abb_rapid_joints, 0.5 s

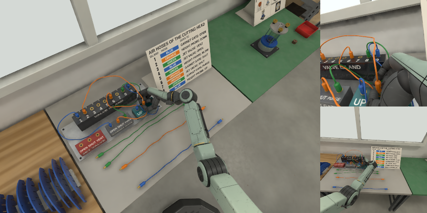R joints 20 40 57 55 -70 -14, 806 -35 55, 5 72 -69, 100 2 9, 2, tips 22 42 129, 24 72 130, 8 53 90, -14 48 80. Torso joints 614. Base. Camera 384 187 948, 36 -30 -88, -52 -85 7
MoveAbsJ [19.9,39.7,56.6,54.7,-70.0,-14.0], vmax, fine, tool0;
g_MoveTo 1.7;
Set_thumb [21.5,41.6,128.8];
Set_index [24.0,72.3,129.7];
Set_middle [7.8,52.5,90.2];
Set_ring [-13.5,48.4,80.0];
Set_torso [613.8];
Set_base [0.0,0.0,0.0];

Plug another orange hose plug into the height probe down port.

MoveAbsJ [20.0,39.8,57.5,54.5,-70.7,-13.1], vmax, fine, tool0;
Set_thumb [22.5,41.3,128.9];
Set_index [24.0,71.4,130.7];
Set_middle [7.8,51.7,90.0];
Set_ring [-13.4,48.7,79.6];
